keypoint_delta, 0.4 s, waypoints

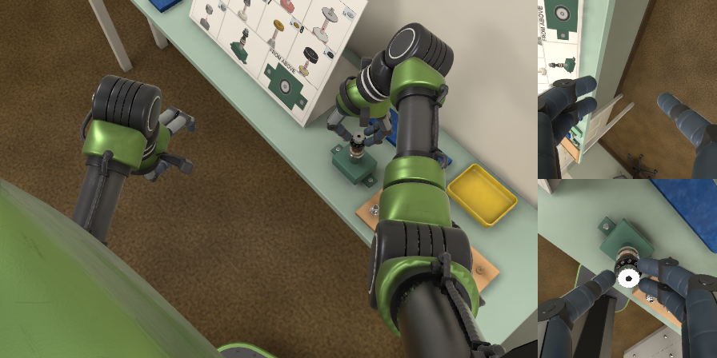R 115 865 514, 1 100 -1, 100 -1 -5, 21, tips 0 -20 145, 12 18 146, -12 18 146. L -213 821 481, 20 82 53, -48 56 -68, 60, tips 0 39 146, 12 -38 146, -12 -38 146. Base. Camera 1867, -5 89 44, 100 6 0

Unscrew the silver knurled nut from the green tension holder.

R501500500517499538479499462t500501501i500501501m500500501 L500500500498503498502498504t500501500i500499500m500499500 B500500500
